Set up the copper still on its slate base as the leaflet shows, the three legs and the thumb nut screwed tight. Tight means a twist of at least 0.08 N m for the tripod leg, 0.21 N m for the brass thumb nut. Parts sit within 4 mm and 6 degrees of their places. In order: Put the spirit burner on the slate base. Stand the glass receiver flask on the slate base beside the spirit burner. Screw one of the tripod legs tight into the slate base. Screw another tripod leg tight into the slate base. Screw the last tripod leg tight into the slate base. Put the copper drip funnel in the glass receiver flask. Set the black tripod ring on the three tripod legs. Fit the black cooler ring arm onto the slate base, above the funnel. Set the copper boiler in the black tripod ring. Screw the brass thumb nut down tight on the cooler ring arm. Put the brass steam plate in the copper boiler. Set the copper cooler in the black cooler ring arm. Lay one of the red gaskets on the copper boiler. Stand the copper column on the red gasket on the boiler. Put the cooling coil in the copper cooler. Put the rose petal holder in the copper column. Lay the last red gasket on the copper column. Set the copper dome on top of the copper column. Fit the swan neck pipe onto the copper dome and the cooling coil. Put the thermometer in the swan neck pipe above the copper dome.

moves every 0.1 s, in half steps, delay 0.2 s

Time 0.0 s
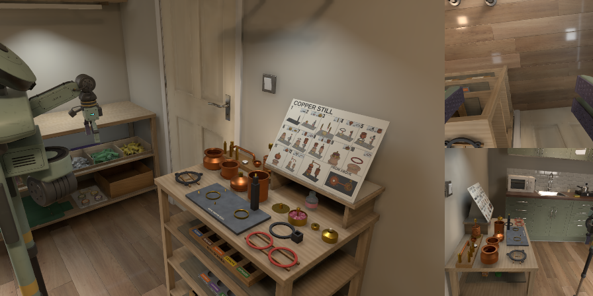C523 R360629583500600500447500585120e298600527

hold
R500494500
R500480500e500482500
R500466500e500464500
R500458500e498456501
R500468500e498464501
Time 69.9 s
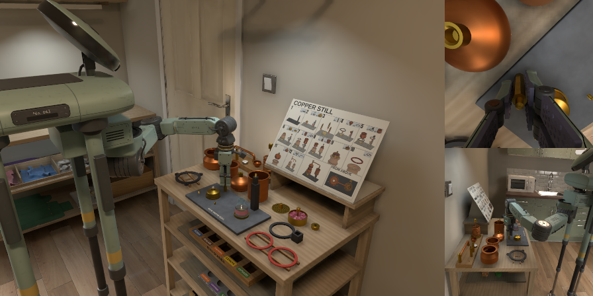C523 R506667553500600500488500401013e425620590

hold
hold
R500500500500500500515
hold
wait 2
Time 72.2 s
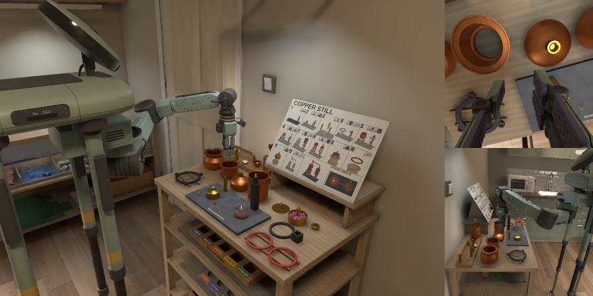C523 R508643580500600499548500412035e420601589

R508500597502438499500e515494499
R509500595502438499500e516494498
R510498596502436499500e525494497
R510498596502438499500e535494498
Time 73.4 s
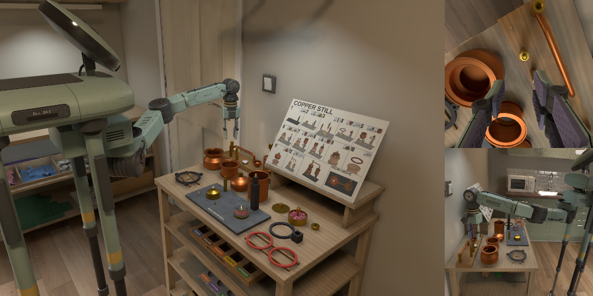C523 R512643633500600499597500524035e438601586

R502530516e506508500
R501518504
hold
hold
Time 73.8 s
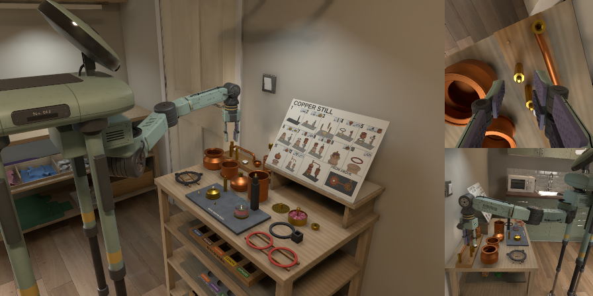C523 R513650639500600499597500525035e441603586

hold
R500510500
R500524500
R500542500
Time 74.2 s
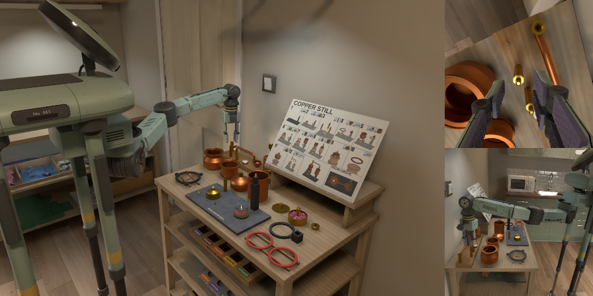C523 R513652639500600500597500525035e441603586

R500550500
R500548500
R500536500
R500520500
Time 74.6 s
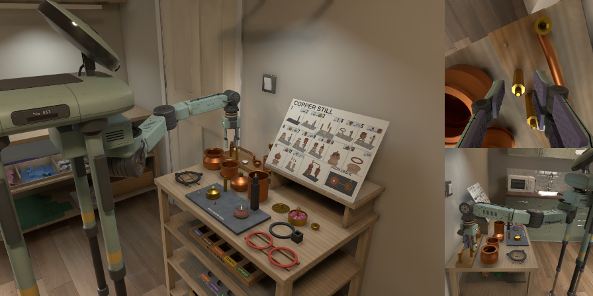C523 R513661639500600500597500525035e439609588

R500510500
hold
R500502500
R500500500500500500473
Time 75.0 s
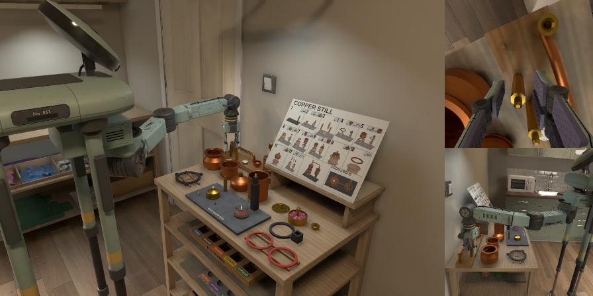C523 R513664639500600500597500525035e439610588

hold
hold
hold
hold
hold
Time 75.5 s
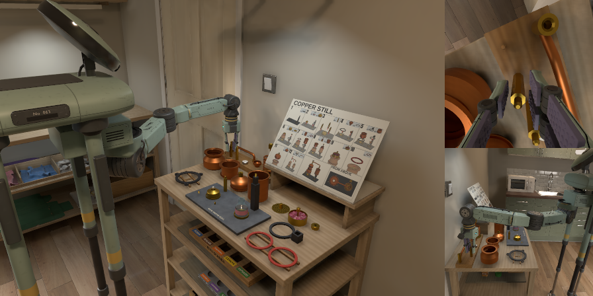C523 R513664639500600500597500525014e439610588

hold
hold
R500500500
hold
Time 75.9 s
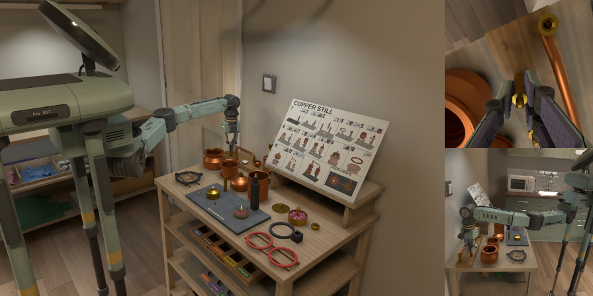C523 R513664639500600500597500525013e439610588

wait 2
R500488500
R500470500
R499442496e502464495
R496422489
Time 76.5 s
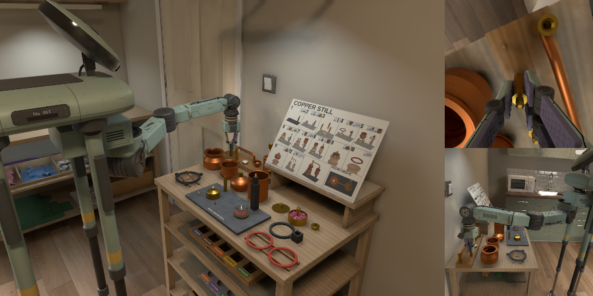C523 R513661639500600500597500525013e439609588

R489418476
R485432465501498502500
R484454463501490502500
R486472462498482501500
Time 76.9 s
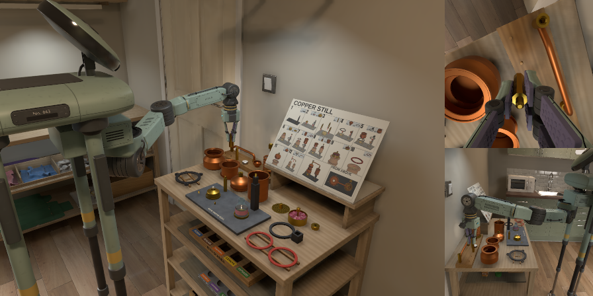C523 R511645634500600501597500526013e436600587

R483486459498472501500e462484501
R482492451498464501500e455484500
R476498441498462501500e447490500
R472506431497462499500e443496502
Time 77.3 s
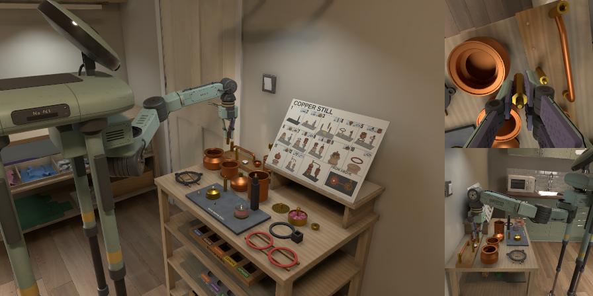C523 R508641625500600501590500544013e427597587

R470512424497462499500e438496499
R468514418498462501500e444494497
R467514416498462501500e447494496
R467514416498460501500e449492493
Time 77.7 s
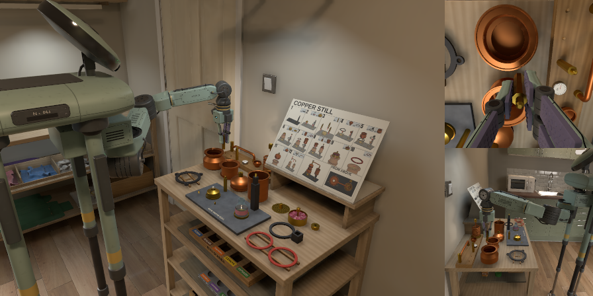C523 R502643610500600501575500566013e415596587

R467514416498460501500e452492492
R467514416498462501500e458488490
R468512418498462501500e460488489
R468514418497460499500e464486488
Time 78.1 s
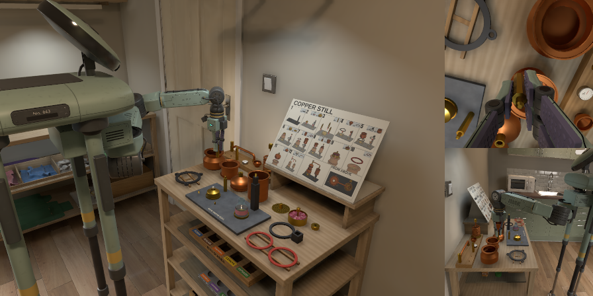C523 R494646592500600501553499585013e405593585

R467514416498460501500
R467514416498462501500
R468514418498462501500
R468514420497462499500e478512498
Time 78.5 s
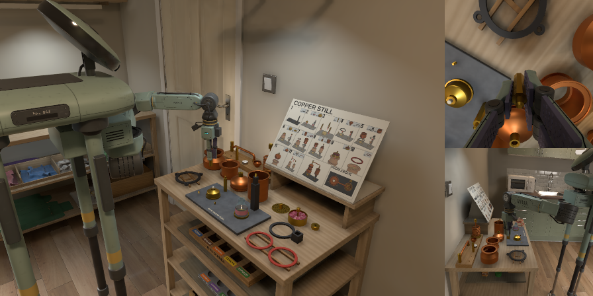C523 R487650572500600501524499597013e398590583

R473512427498462501500e485514501
R477514438498462501500
R481514449498464501500
R485516461499472498500
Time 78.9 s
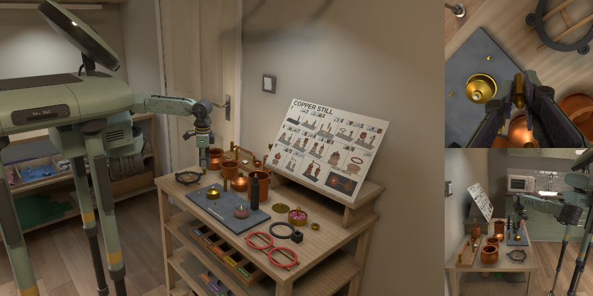C523 R481653558500600500496500600013e394591582

R485528461500484500500
R485540461500494500500
R490538472
R494530485e501506504
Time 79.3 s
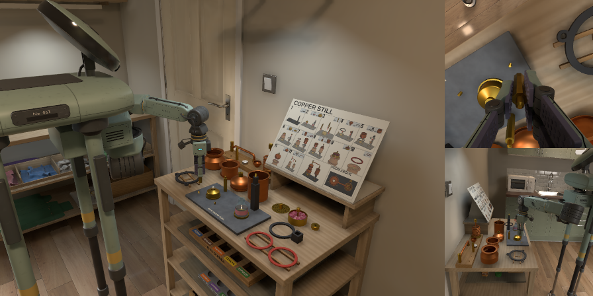C523 R478659550500600500485500599013e394591582

R499516496
R500504500
hold
hold
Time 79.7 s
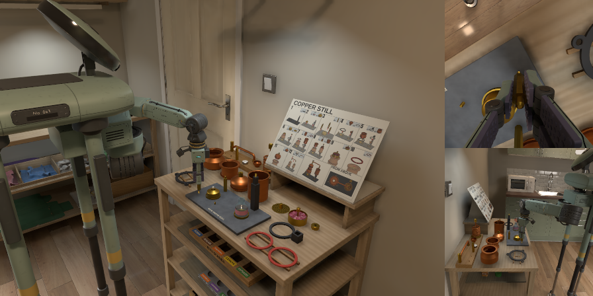C523 R477662549500600500485500599013e394592582

R498502501
R497504499
R497506499
R499508498
R500510500
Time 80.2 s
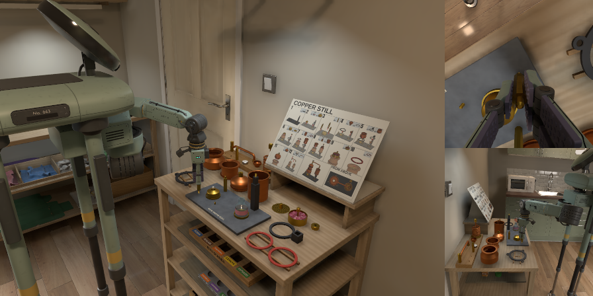C523 R477663549500600500485500599013e394592582

R500510500
R500508500
R500508500
R500508500
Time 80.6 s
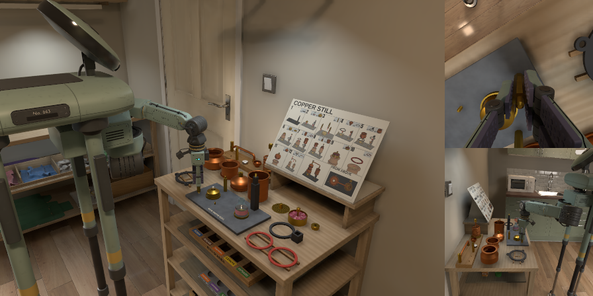C523 R477665549500600500485500599013e394593583

R500508500
R500500500
hold
hold
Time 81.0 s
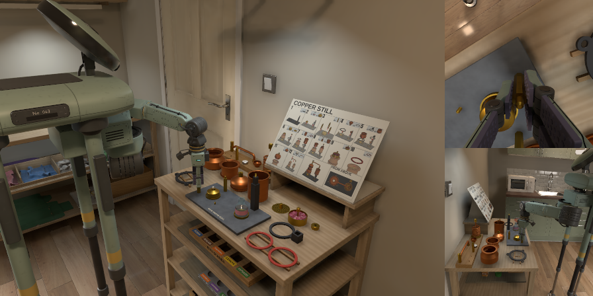C523 R477666549500600500486500599013e394593583

hold
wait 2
R500500500500522500504
R500500500500548500500
R500500500500576500500e500522506
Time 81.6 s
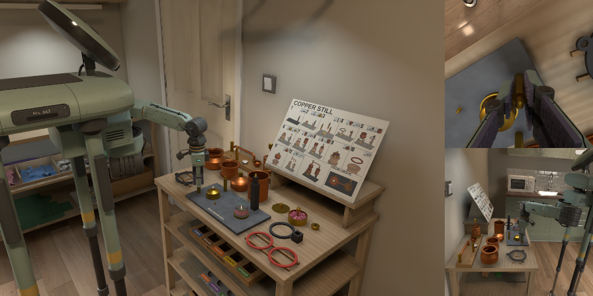C523 R477666549500600500497500600013e394594583

R500500500500596500500
R500500500500606500500
R500500500500608500500e503534508
R500500500500606500500
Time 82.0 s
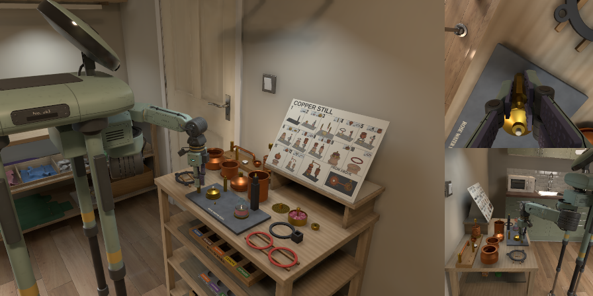C523 R477666549500600500554500584013e394601585

R500500500500608500500e502528506
R500500500500610500500
R500500500500610500500e503522503
R500500500500610500500
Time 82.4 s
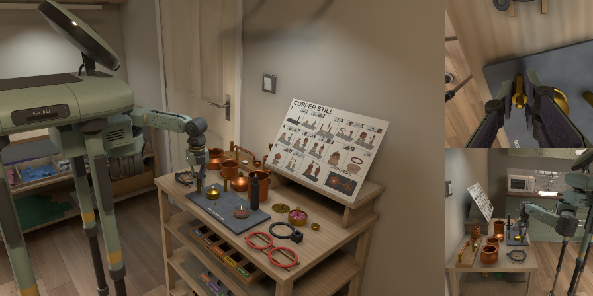C523 R477666549500600500597500522013e395607586

R500500500500608500500
R499500498500608500500e503524503
R499500498500610500500
R499500498500608500500
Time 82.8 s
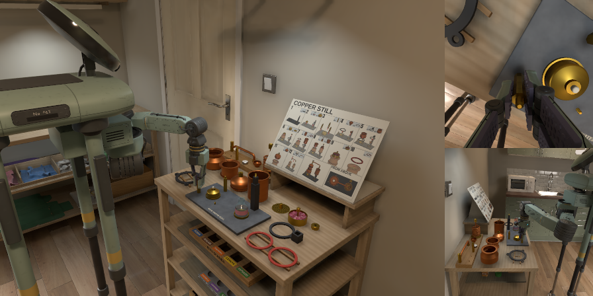C523 R477666549500600500584500446013e395612587

R499500498500608500500e505522502
R499500498500610500500
R499500498500606500500
R499500498501588502500
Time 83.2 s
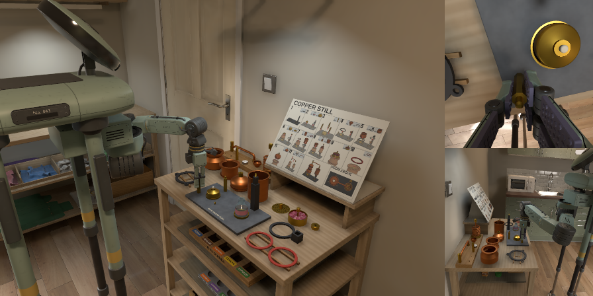C523 R477666549501600501521501402013e396617587

R499500498501562502500
R499500498498534501500
R499500498498512501500
hold
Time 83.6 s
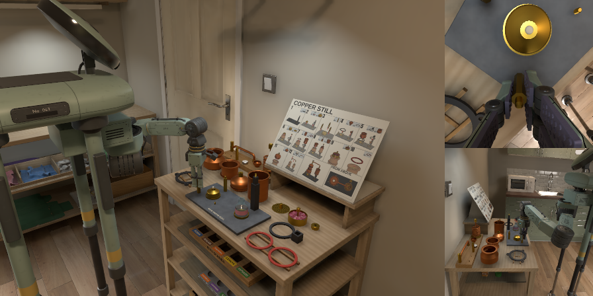C523 R477666549501600501473501404013e397621588

hold
R499496498500498500515
R499496498500498500510
hold
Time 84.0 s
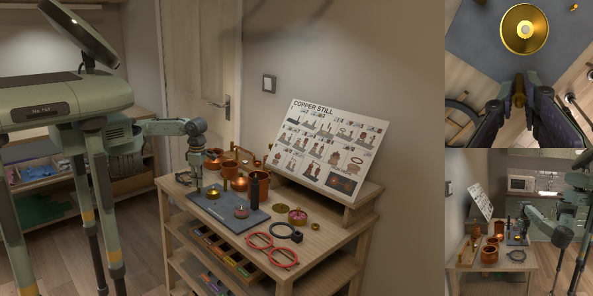C523 R477666549501600501472501404014e397621588

hold
hold
hold
R500500500500488500500
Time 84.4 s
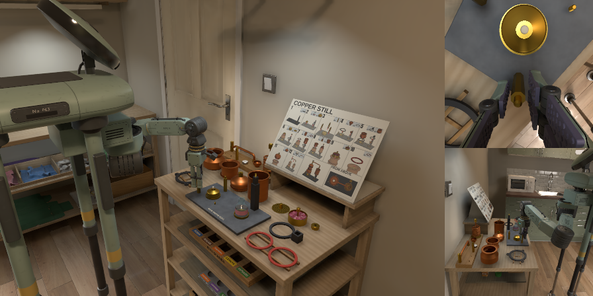C523 R477666549501600501472501404023e397621588

R500500500500466500500
R500500500500436500500
R500500500500408500500e496482501
R500500500498390501500
R498498501498386501500e493474498
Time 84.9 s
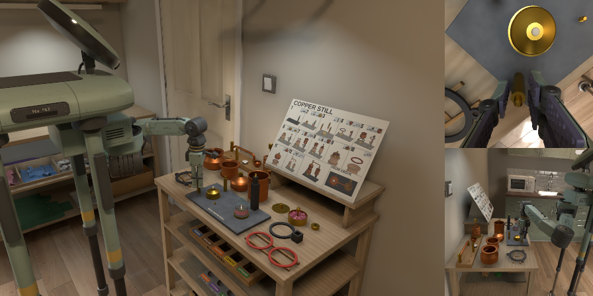C523 R477666549500600501516501401023e397619588

R500498500500384500500
R500500500502384499500e493470498
R500500500500386500500
R500500500499384498500
